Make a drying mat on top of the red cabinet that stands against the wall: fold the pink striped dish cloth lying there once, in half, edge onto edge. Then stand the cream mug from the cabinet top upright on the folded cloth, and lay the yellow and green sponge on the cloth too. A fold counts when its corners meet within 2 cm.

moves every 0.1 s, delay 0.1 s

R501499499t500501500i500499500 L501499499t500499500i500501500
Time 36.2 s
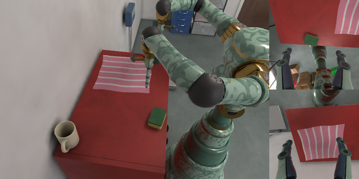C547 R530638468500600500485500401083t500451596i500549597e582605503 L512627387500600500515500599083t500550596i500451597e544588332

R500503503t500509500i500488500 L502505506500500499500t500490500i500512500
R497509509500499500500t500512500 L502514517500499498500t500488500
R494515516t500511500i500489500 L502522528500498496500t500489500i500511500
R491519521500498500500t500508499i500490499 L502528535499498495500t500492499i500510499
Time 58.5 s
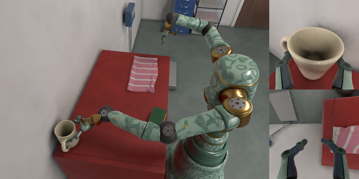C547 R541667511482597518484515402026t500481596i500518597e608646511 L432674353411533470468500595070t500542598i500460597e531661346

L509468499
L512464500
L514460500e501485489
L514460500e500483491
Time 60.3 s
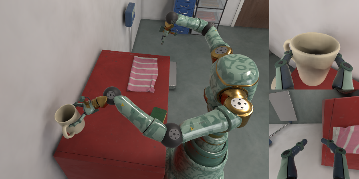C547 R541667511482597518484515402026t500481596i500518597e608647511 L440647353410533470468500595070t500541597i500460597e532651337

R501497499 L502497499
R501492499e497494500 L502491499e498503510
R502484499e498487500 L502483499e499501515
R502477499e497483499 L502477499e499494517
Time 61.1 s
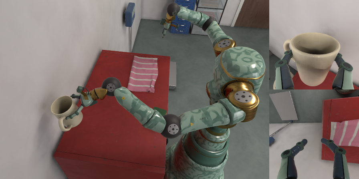C547 R541653511482597518484515402026t500481596i500518597e607636511 L440632353410532470468499595070t500541597i500460597e532647346

R501477499e496482499 L502476499e500480513
R501477499e496483499 L501477499e500480513
R501480499e496484499 L501480500e500481512
R501481499e496485499 L502481499e501482512
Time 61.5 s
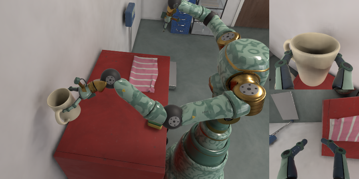C547 R541644511482597518484515402026t500481596i500518597e607628511 L440623353410532470468500595070t500541597i500460597e532639350

R501481499e496484499 L502481499e501481514
R501483499e498483499 L502484499e502482514
R501490499 L501490499e501489514
L501497499e500497511
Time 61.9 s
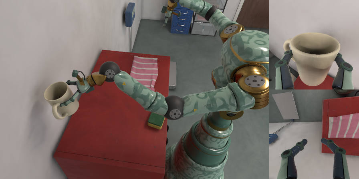C547 R541637511482597518484515402026t500481596i500518597e607622510 L440617353410532470468499595070t500541597i500460597e533634354

hold
hold
L503497498500499500500
hold
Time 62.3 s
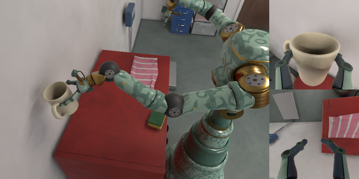C547 R541637511482597518484515402026t500481596i500518597e607621510 L440617353410532469467500595070t500541597i500460597e533634357

L506500505500502500500
L512504517500506500500
L519509528500509501500
L524511536500512502500
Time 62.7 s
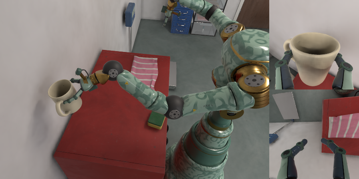C547 R541637511482597518484515402026t500481596i500518597e607621510 L444619360408532476475500597070t500541597i500460597e535640358

L527513540501513502500e512529504
L528513542501513502500
L528513542501513502500
L527513542500514502500
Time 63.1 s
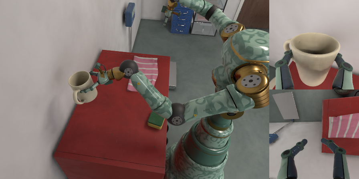C547 R541637511482597518484515402026t500481596i500518597e607621510 L454625376405529492491498600070t500541597i500460597e540650359

L527514542500514501500
L527514541500513501500e513518507
L527514541501513502500e513516506
L527513541501514502500
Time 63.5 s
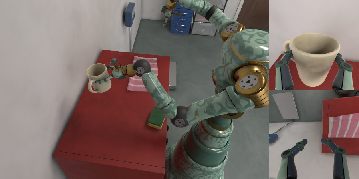C547 R541637511482597518484515402026t500481596i500518597e607621510 L465631395404527511511498599070t500541597i500460597e546659363

L527513542501514502500
L527513542501514502500
L527513542500514502500e512511509
L526513542500513502500e511509508
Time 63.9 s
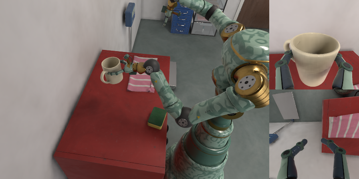C547 R541637511482597518484515402026t500481596i500518597e607621510 L478638416409524533534498594070t500541597i500460597e553667367

L526513541501513502500e511508510
L527513541501514502500e511507511
L527513542500514502500e510506511
L527514542500513502500e508504512
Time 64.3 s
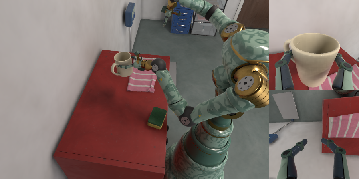C547 R541637511482597518484515402026t500481596i500518597e606621510 L488643432415522549550498587070t500541597i500460597e557670370

L526514542501513502500
L526513542501514502500
L527513542500514501500
L527513541500514501500
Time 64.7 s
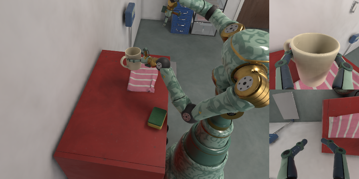C547 R541637511482597518484515402026t500481596i500518597e606621510 L501651453428520566568499574070t500541597i500460597e562672377

L526514541501513502500e503497513
L525515539501513502500
L521516533501511502500
L516517524500508501500
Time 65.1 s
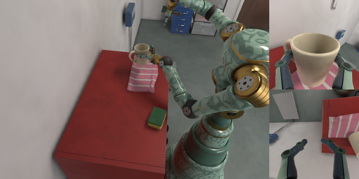C547 R541637511482597518484515402026t500481596i500518597e606621510 L512658470441517579580501560070t500541597i500460597e564671383

L511520515500505501500
L507522507500503500500
L503523501
L501521499
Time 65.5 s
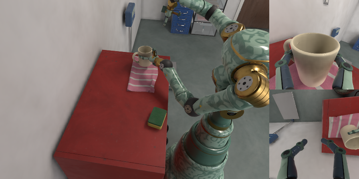C547 R541637511482597518484515402026t500481596i500518597e606621510 L515667475445517582583501556070t500541597i500460597e567672384

L501516499t500479500i500534496
Lt500501500i500500501
Lt500502500i500498500
Lt500503500i500496500
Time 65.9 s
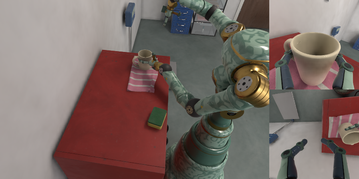C547 R541637511482597518484515402026t500481596i500518597e606621510 L515672475445517582583501556074t500543597i500459597e568673384

L501499498t500508499i500490499
Lt500513495i500484495
Lt500509496i500489496
L501499499i500496497
